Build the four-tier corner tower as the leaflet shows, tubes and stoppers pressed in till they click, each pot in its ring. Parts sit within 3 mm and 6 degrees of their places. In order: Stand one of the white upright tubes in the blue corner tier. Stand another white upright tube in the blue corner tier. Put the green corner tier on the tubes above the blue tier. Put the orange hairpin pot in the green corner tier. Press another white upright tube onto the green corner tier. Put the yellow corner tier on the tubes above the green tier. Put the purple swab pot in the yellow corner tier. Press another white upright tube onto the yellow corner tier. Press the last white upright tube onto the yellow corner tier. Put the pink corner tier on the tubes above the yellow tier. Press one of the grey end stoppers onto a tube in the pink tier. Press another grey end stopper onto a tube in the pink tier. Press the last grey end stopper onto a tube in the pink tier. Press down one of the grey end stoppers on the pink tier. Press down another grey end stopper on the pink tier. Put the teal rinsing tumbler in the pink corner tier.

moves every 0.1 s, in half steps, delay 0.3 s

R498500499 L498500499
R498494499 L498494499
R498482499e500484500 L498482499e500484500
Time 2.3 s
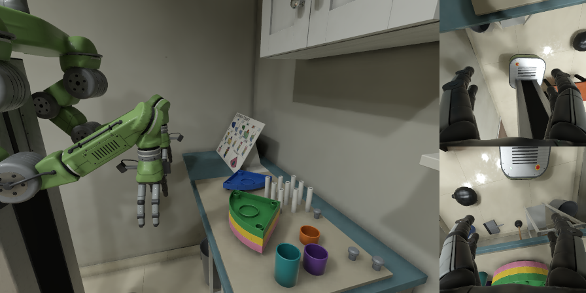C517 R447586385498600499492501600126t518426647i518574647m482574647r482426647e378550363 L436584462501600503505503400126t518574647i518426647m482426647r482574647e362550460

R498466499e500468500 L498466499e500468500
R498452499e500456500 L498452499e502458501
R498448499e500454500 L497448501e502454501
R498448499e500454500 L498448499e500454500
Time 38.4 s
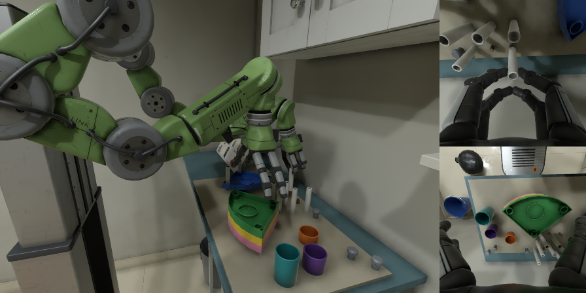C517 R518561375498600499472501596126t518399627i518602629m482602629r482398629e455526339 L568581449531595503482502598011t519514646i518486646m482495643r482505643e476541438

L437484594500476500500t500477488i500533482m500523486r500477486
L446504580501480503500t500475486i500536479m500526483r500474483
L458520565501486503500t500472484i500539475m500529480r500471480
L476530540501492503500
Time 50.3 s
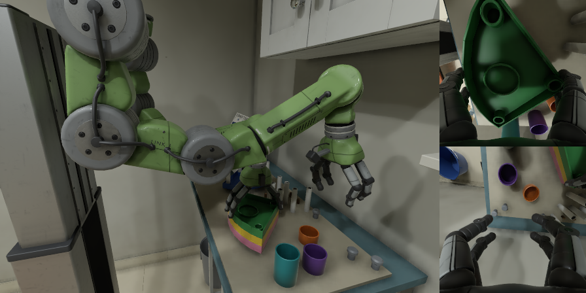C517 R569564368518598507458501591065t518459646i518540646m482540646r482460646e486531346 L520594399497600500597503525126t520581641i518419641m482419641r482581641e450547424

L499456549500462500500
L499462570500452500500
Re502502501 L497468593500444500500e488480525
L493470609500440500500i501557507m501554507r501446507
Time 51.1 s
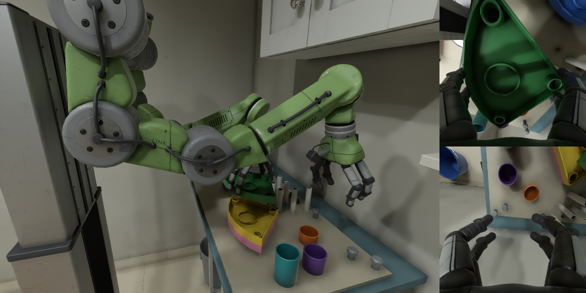C517 R569564368518598507458501591065t518459646i518540646m482540646r482460646e486531346 L520580419498600498575503566126t522580642i518419641m482420641r482580642e448542429

L505472611502436501500t494463508i502556507m502554507r502446507
L502476614502436501500i503556507m503554507r503446507
L499484615502436501500i503556507m503554507r503446507
L500492613502438501500i503556507m503554507r503447507
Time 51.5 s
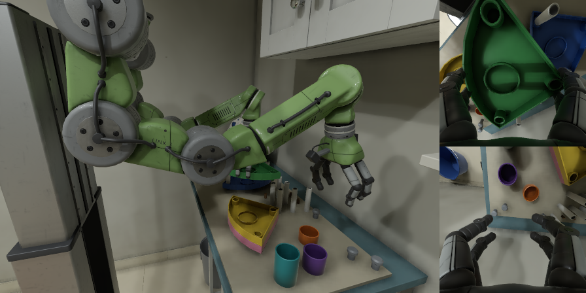C517 R569564368518598507458501591065t518459646i518540646m482540646r482460646e486531346 L521575441499600497538503593126t522580642i518419641m482420641r482580642e450540435

L499504598502446501500t494462508i503556507m503553507r503447507
L498516580503458499500i503556507m503553507r503447507
L497522552503476499500t493462508i504556507m504553507r504447507
L498522527i504556507m504553507r504447507
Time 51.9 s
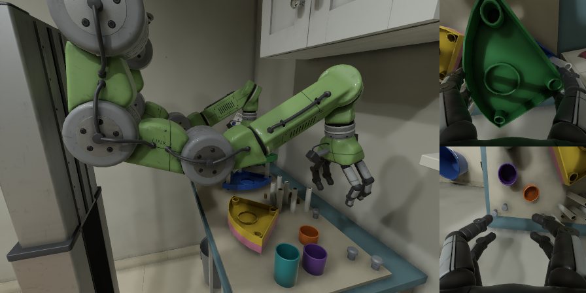C517 R569564368518598507458501591065t518459646i518540646m482540646r482460646e486531346 L522572464499600496492503600126t522580642i518419641m482420641r482580642e455538442

L498516510i504556507m504553507r504447507
L497510501i504556507m504553507r504447507
Li504556507m504553507r504447507
Li505556507m505553507r505447507
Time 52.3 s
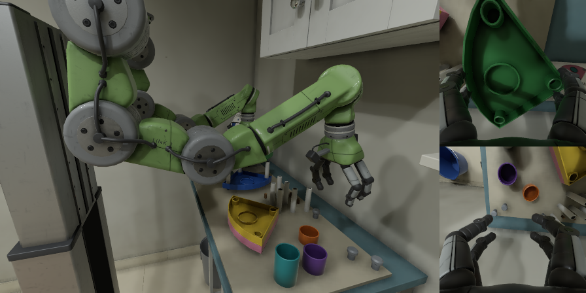C517 R569564368518598507458501591065t518459646i518540646m482540646r482460646e486531346 L522576476500600497473503596126t522580642i518419641m482420641r482580642e458541447

Li505556507m505553507r505447507
Lt492461508i505556507m505553507r505447507
Li505556507m505553507r505447507
Li505556507m505553507r505447507
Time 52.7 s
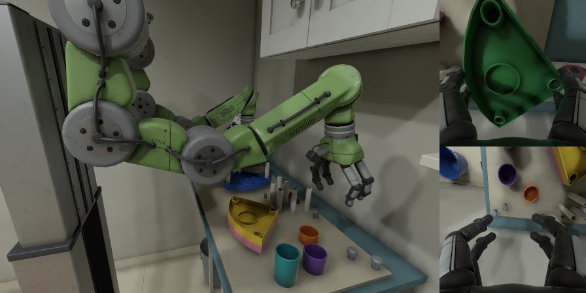C517 R569564368518598507458501591065t518459646i518540646m482540646r482460646e486531346 L522578476500600497473502596126t522580642i518419641m482420641r482580642e457542447

L499498497i506556507m506553507r506447507
L500498496i506556507m506553507r506447507
L500500496498500499500i506556507m506553507r506447507
L499504497i506556507m506553507r506447507
Re502502501 L498506499i506556507m506553507r506448507e500494500
L498508499t492460508i506556507m506553507r507448507e500496500
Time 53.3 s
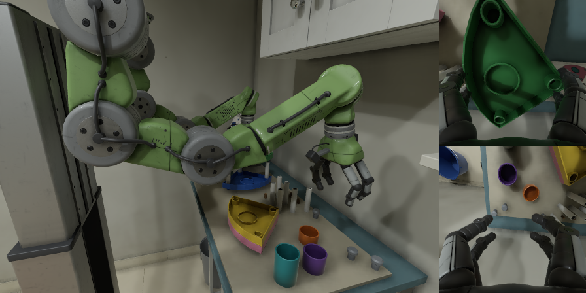C517 R569564368518598507458501591065t518459646i518540646m482540646r482460646e486531346 L522578476500600497473503596126t522580642i518419641m482420641r482580642e457542447

L499508497i507556507m507553507r507448507e501498498
L497510497i507556507m507553507r507448507
L498506499t491460508i507556507m507553507r507448507
Li507556507m507553507r507448507
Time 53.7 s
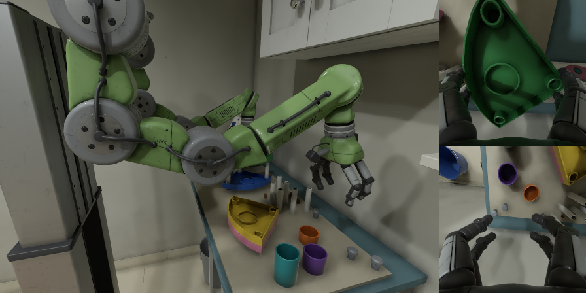C517 R569564368518598507458501591065t518459646i518540646m482540646r482460646e486531346 L522580476500600497473503596126t522580642i518419641m482420641r482580642e457542447

Li507556507m507552507r507448507
Li508556507m508552507r508448507
Li508556507m508552507r508448507
R497506503499498502500 Lt496479507i503528509m503526508r503474508
R492522510499494502500 L496500499t500501500i500500501m500500501r500500501
R488546519497488503500 Li500499500m500499500r500501500
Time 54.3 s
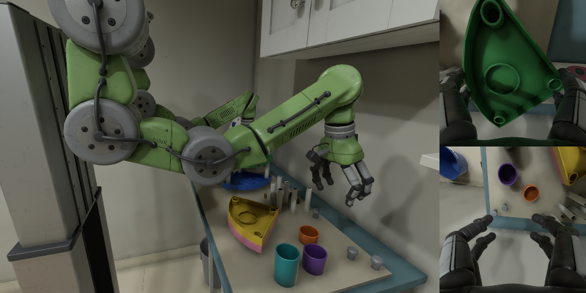C517 R569564368518598507458501591065t518459646i518540646m482540646r482460646e486531346 L522581476500600497473503596126t521580642i518419641m482420641r482580642e457542446

R482568530496482505500 Lt499501499i500499499m500499499r500501499
R477582538495476507500 Lt499501499i500499499m500499499r500501499
R472588541495474507500 Lt499502498i500499498m500499498r500501498
R473586539495476507500 Lt498511491i500490493m500489493r500511493
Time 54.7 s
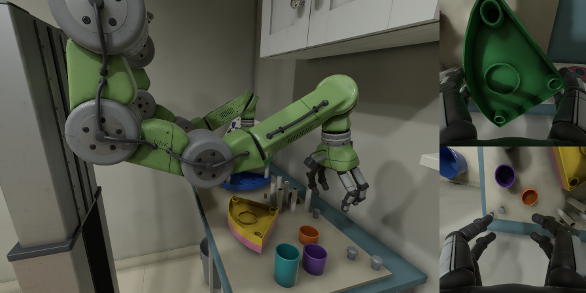C517 R567573372515599506451502587065t518459646i518540646m482540646r482460646e485534347 L522581476500600497473503596126t523583641i518416640m482417640r482583641e456543446

R477578532497480507500 Lt497514489i500484490m500484490r500517489
R485564524499486504500 L498488499t497510493i500488493m500488493r500514492
R491548514 L496470499t498502499i500496498m500496498r500505497
R495532507 L486454510502494501500t499498502i500503501m500501500r500499500
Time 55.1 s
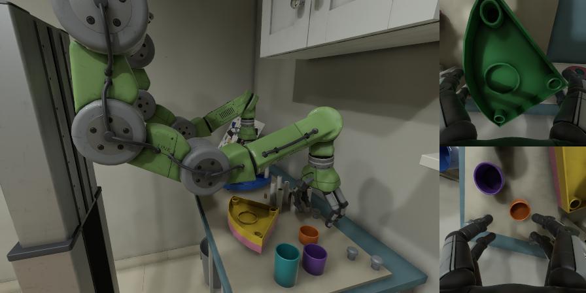C517 R563589379509600505438502579065t518459646i518540646m482540646r482460646e484538349 L522581476500600497473503596126t521590635i518411636m482411636r482589637e457543446

R497518501 L469448527504486500500t500498502i500503502m500502501r500496502
R496508499 L450458547505478498500t500496504i500505503m500506504r500495503
L435474565506474496500t500491508i500509506m500510507r500491506
L427486575507472494500t500489509i500512508m500512508r500488509
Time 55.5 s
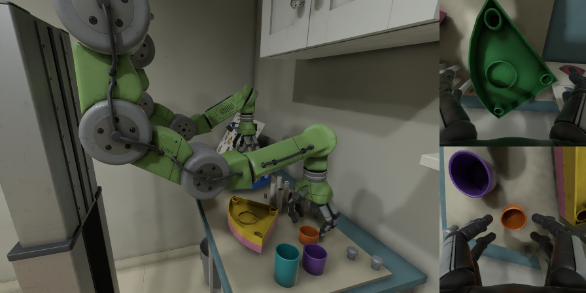C517 R562599383507600504435501576065t518459646i518540646m482540646r482460646e483541350 L520573478501600498469502595126t518595632i518405633m482406633r482594633e456539447

L424494576507472494500t500488508i500511507m500511507r500488508
L424500576506472496500t500487508i500512508m500512508r500487508
L425506574506472496500t500489505i500511506m500511506r500487506
L424510572507472494500t500492503i500511505m500512504r500488504
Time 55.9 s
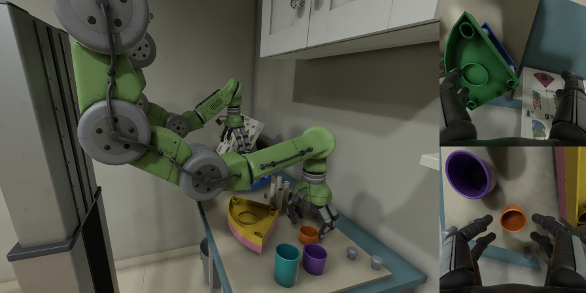C517 R561600382507600505435501576065t518459646i518540646m482540646r482460646e483541350 L508570491505600502453500588126t519585641i518414639m482415640r482586640e450539448

L421512573507472494500t500493500i500512502m500513501r500489501
L421512575507472494500i500511501m500512500r500489500
L419512574507474494500t500496500i500512500m500511500r500489500
L425510570507474494500t500494500i500511500m500511500r500488500
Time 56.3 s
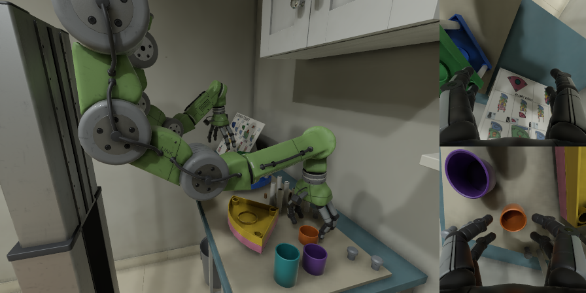C517 R561600382507600505435501576065t518459646i518540646m482540646r482460646e483541350 L491572508509599507435500576125t519571647i518430647m482432647r482568647e442544451

L432506560507476494500t500490500i500511500m500512500r500488500
L447502549505480493500t500490500i500511500m500511500r500489500
L461498535504486495500t500491500i500511500m500511500r500488500
L478498519503492499500t500492500i500511500m500505500r500495500
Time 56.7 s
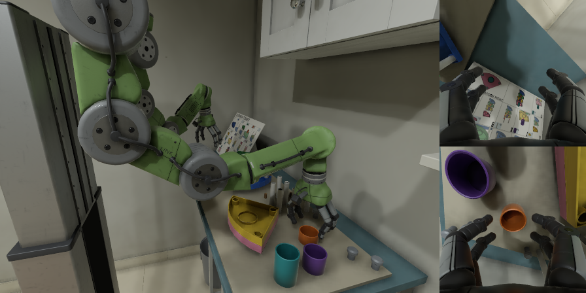C517 R561600383507600505435501576065t518459646i518540646m482540646r482460646e483541350 L477574522512599512423501564106t519564647i518442647m482444647r482556647e439546453

L491498507t500491500i500504500m500505500r500495500
Lt500491500i500504500m500504500r500496500
Lt500490500i500503500m500504500
Lt500494500i500514499m500513499r500487499
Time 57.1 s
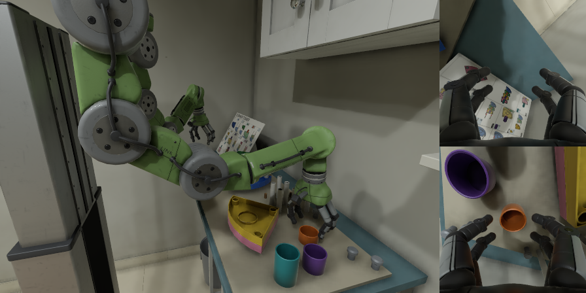C517 R561600383507600505435501576065t518459646i518540646m482540646r482460646e483541350 L471575529513598515418503557079t519551647i518456647m482455647r482545647e437547456

Lt500502500i500502500m500501500r500499500
Lt500499500
L500498496i500495500
hold
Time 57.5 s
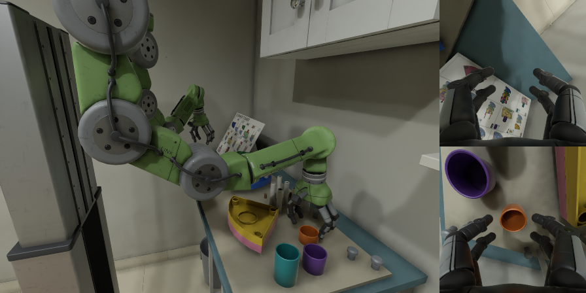C517 R561600383507600505435501576065t518459646i518540646m482540646r482460646e483541350 L471575529513598515418502557063t518542647i518463647m482463646r482537646e437547456

R500500496
hold
R499498497
R498500499
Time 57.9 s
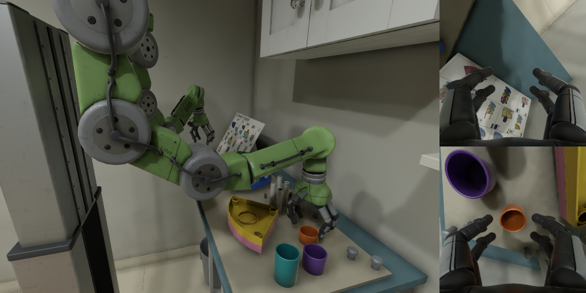C517 R561600382507600505435501576065t518459646i518540646m482540646r482460646e483541350 L471575529513598515418502557066t518541647i518459647m482459647r482541647e437547456

R500510500500498500500
R502522501
R502530501
R499532502
R498524499
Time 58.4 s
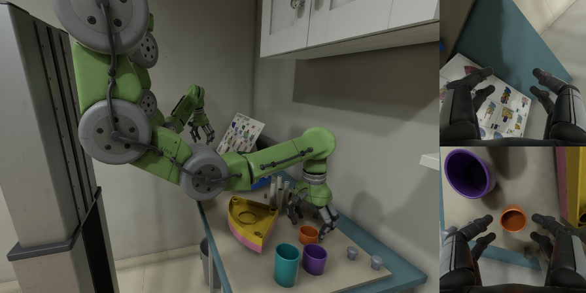C517 R561601383507600505434501575065t518459646i518540646m482540646r482460646e483542350 L471575529513598515418502557066t518541647i518459647m482459647r482541647e437547456

R497516497t500503500i500497500m500497500r500503500
R497510497t500508500i500491500m500491500r500508500
R499506497t500512500i500488500m500488500r500512500
Rt500505500i500497500m500497500r500504500
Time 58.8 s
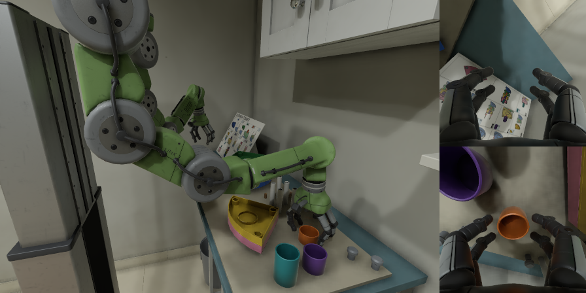C517 R562607383507600504434501575065t518459646i518540646m482540646r482460646e484543350 L471575529513598515418502557066t518541647i518459647m482459647r482541647e437547456

Rt500505499i500493499m500493499r500508499
R499500497t500502500i500498500m500498500r500502500
Rt500504500i500496500m500496500r500505500
Rt500499501i500501501m500496501r500504501
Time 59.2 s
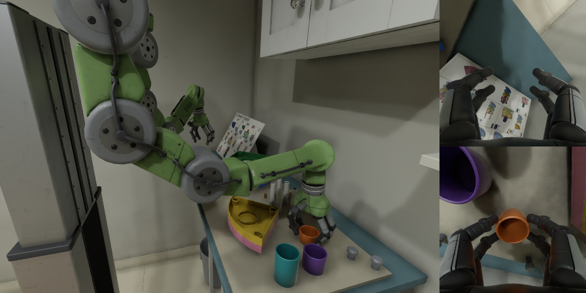C517 R562608383507600505434501575047t518468647i518532646m482532646r482468647e484543350 L471575529513598515418502557066t518541647i518459647m482459647r482541647e437547456

R497496497t500501500i500499500m500499500r500501500
R497490497t500507498i500489498m500490498r500510498
R496480499502498501500t500514496i500480494m500481494r500519494
R496468505502496501500t500517495i500476493m500477492r500523492
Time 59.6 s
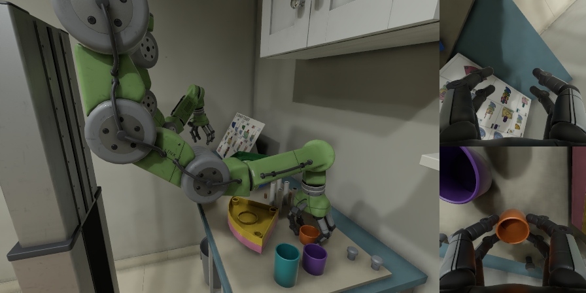C517 R562608383507600505434501575045t518470647i518531647m482528647r482472647e484543350 L471575529513598515418502557066t518541647i518459647m482459647r482541647e437547456

R489454517500494500500
R483442534500492500500i500478493m500479493
R474432552500490500500
R466430568499488502500
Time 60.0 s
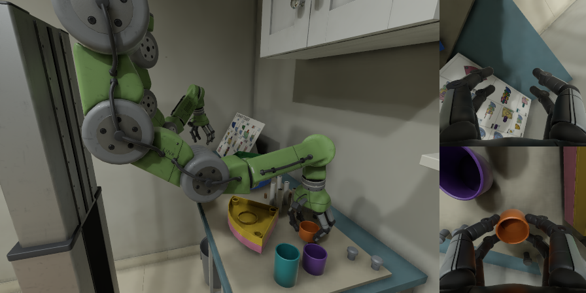C517 R561604384507600505433501574040t519472646i518528646m482526646r482473646e483543350 L471575529513598515418502557066t518541647i518459647m482459647r482541647e437547456

R461434580499488502500
R462440584500486500500
R461446586500486500500
R461452586499488502500
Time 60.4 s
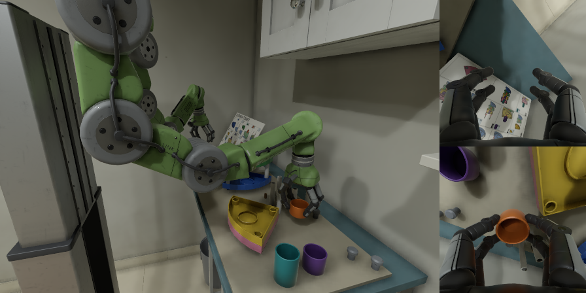C517 R556590396507600505427501569040t519472646i518528646m482526646r482474646e483539353 L471575528513598515418502557066t518541647i518459647m482459647r482541647e437547456

R462456588501488503500
R462460590502486501500
R462462588502486501500
R462464590502488501500
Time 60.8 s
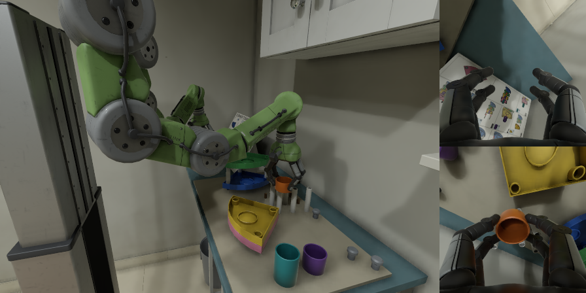C517 R547578417506600506421501561040t519472646i518528646m482526646r482474646e484533364 L471575529513598515418502557066t518541647i518459647m482459647r482541647e437547456

R465468592502488501500
R467474592502488501500
R467478594502486501500
R463482597503486499500
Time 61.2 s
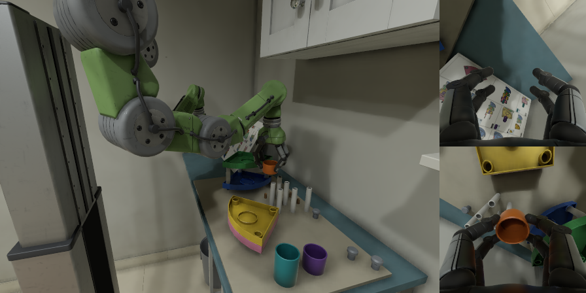C517 R541572434505600506416501554040t519472646i518528646m482526646r482474646e485529372 L471575529513598515418502557066t518541647i518459647m482459647r482541647e437547456

R459490598501488498500
R458498595503490499500
R462510584503490499500
R470520563503492499500
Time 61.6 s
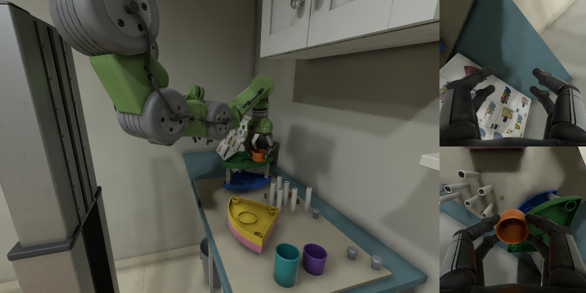C517 R534568455505600507411501546040t519472646i518528646m482526646r482474646e486522385 L471575529513598515418502557066t518541647i518459647m482459647r482541647e437547456

R480530535
R491532512
R496524499
R498512495
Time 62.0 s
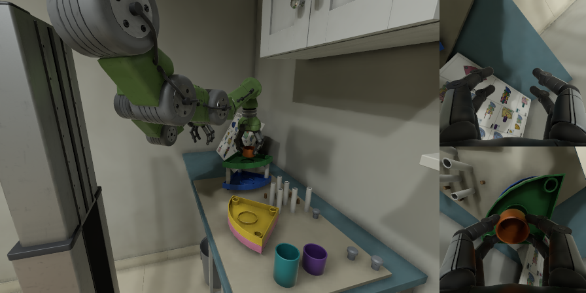C517 R527571472504600506409501540040t519472646i518528646m482526646r482474646e485515397 L471575529513598515418502557066t518541647i518459647m482459647r482541647e437547456

R498506495502500501500
hold
R499498497
hold
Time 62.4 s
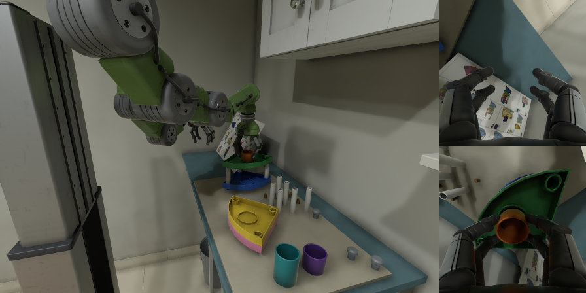C517 R526576472504600507409501540040t519472646i518528646m482526646r482474646e485516398 L471575528513598515418502557066t518541647i518459647m482459647r482541647e437547456

hold
hold
hold
R500496496
Ri501477493m501480494r501521493
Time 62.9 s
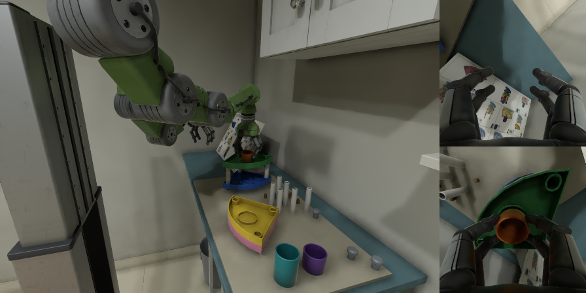C517 R526576472504600507409501540040t519472646i518528646m482526646r482474646e485517398 L471575529513598515418502557066t518541647i518459647m482459647r482541647e437547456

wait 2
R499500497
R500504500
R502508501
R501510498i501477493m501480494r501521493
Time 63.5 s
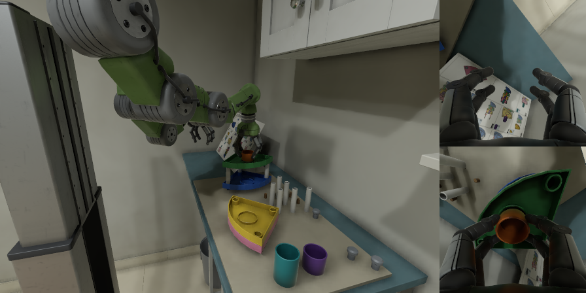C517 R526576472504600507409501540040t519472646i518528646m482526646r482474646e485517398 L471575529513598515418502557066t518541647i518459647m482459647r482541647e437547456

R500512496i501477493m501480494r501521493
R500510496i501477493m501480494r501521493
R499506497i501477493m501480494r501521493
R499502497i501477493m501480494r501521493
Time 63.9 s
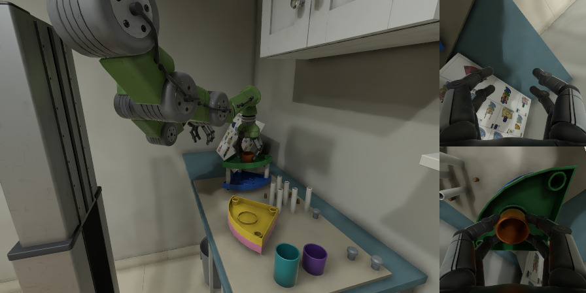C517 R527578473504600507409501540040t519472646i518528646m482526646r482474646e486516398 L471575529513598515418502557066t518541647i518459647m482459647r482541647e437547456

Ri501477493m501480494r501521493
Ri501477493m501480494r501521493
Ri501477493m502480494r502521493
Rt499508498i501488497m501490497r501511497
R498500495t499500500i500499500m500499500r500501500
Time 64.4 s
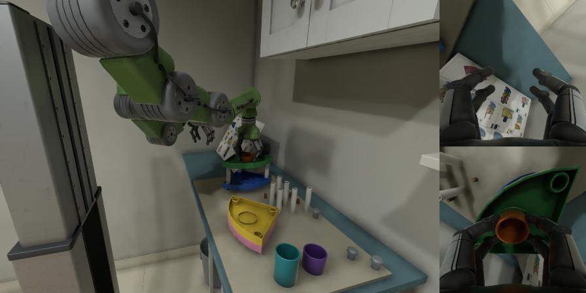C517 R527580473504600507409501540040t519472646i518528646m482526646r482474646e486517398 L471575529513598515418502557066t518541647i518459647m482459647r482541647e437547456

Rt500499500i500501500m500501500r500499500
Rt500498500i500501500m500501500r500499500
R499502497t500498500i500502500m500501500r500498500
Rt500498500i500502500m500502500r500498500
Rt500491500i500509500m500510500r500490500
Rt500490500i500512500m500512500r500488500
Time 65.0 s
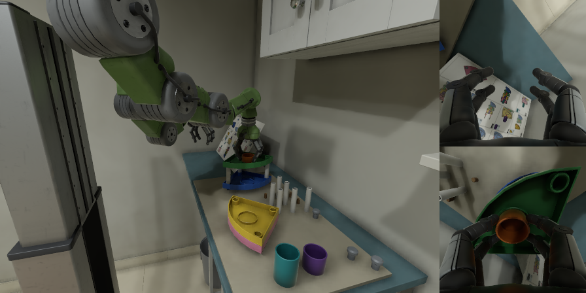C517 R527580473504600507409501540044t519470646i518530646m482528646r482471646e485517398 L471575529513598515418502557066t518541647i518459647m482459647r482541647e437547456

R499486497i500508500
R499468497r500495500
R505452491501504496500t499508500i500492500m500492500r500508500
R512442479505510493500t499512500i500488500m500488500r500512500
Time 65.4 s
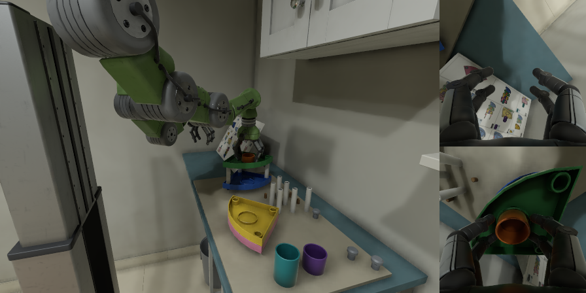C517 R527580473504600507409501540063t519461646i518540646m482537646r482462646e486517398 L471575529513598515418502557066t518541647i518459647m482459647r482541647e437547456

R524446458507518488500t500512500i500488500m500488500r500512500
R540462434510524485500t500511500i500488500m500489500r500512500e491532445 Le501502503
R550486418513526483500t500502500i500496500m500497500r500504500
R558504415513528482500t500507498i500489497m500489497r500511497
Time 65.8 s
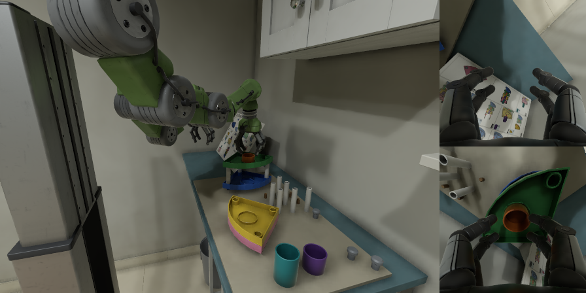C517 R529570471508599510411503545048t518468646i518533646m482531646r482468646e485517396 L471575529513598515418502557066t518541647i518459647m482459647r482541647e437547456

R559516417515528482500t500503500i500497500m500497500r500503500
R558518419515528482500t500504499i500495499m500495499r500505499
R557520421517526483500t500509498i500488497m500489497r500512497
R559520422519526484500t500501500i500499500m500499500r500501500
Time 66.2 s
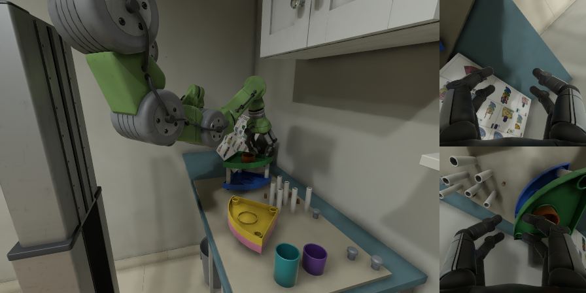C517 R540567455523596516421508561030t518477646i518522645m482522645r482478645e483526383 L471575528513598515418502557066t518541647i518459647m482459647r482541647e437548456

R558524419519526484500t500497502i500504502m500504502r500496502
R554528418519526484500
R548532424518522486500
R539534436518518487500r500498500
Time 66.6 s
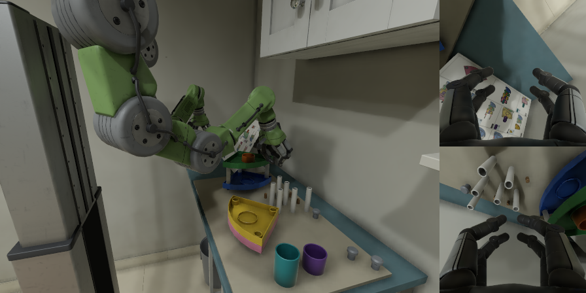C517 R555572437539589523437507578022t518480646i518518645m482518645r482482645e479540366 L471575529513598515418502557066t518541647i518459647m482459647r482541647e437548456

R531534452512512492500
R520534469506506496500
R510526485
R503516493
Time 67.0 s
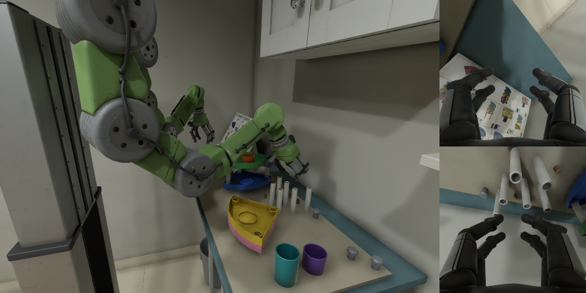C517 R564579423549583528448502586029t518477647i518522647m482522646r482478646e474546356 L471575528513598515418502557066t518541647i518459647m482459647r482541647e437548456

R500508496
R499502497
hold
hold
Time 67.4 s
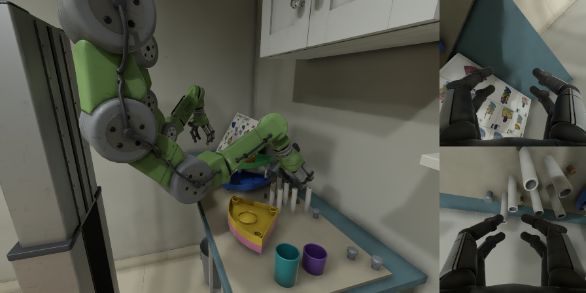C517 R565583422550582528449502586029t518477647i518522647m482522646r482478646e474547355 L471575529513598515418502557066t518541647i518459647m482459647r482541647e437548456

hold
hold
R498500499
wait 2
R499498497
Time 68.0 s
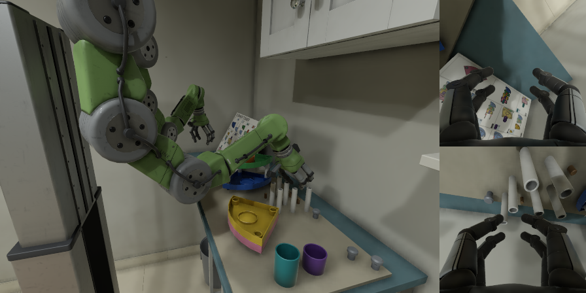C517 R565583422550582528449502586029t518477647i518522647m482522646r482478646e474547355 L471575529513598515418502557066t518541647i518459647m482459647r482541647e437548456

hold
R499500497
R499512497
R499526497
R499528497
R499524497t500504500i500497500m500498500r500502500
R499516497t500506500i500495500m500495500r500508500
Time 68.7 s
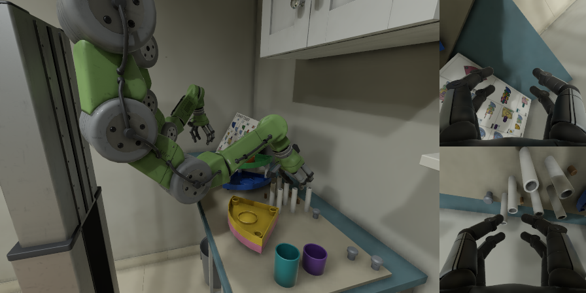C517 R566584422550582528449502586029t518477647i518522647m482522646r482478646e474548355 L471575529513598515418502557066t518541647i518459647m482459647r482541647e437548456

R498510499t500506500i500495500r500510500
Rt500506500i500495500m500495500r500505500
Rt500505500i500495500m500495500r500504500
Ri500495500m500495500
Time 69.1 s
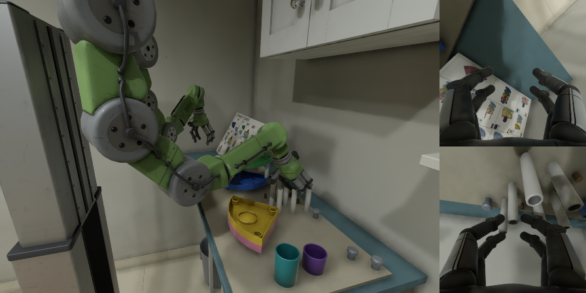C517 R566589422550582528449502586023t518481647i518520647m482520646r482480646e473549355 L471575529513598515418502557066t518541647i518459647m482459647r482541647e437548456

Rt500501499i500499499m500495500r500504500
Rt500508497i500490496m500492497r500508497
Rt500519491i500474487m500477488r500523488
Rt500528485i500462478m500467479r500533478
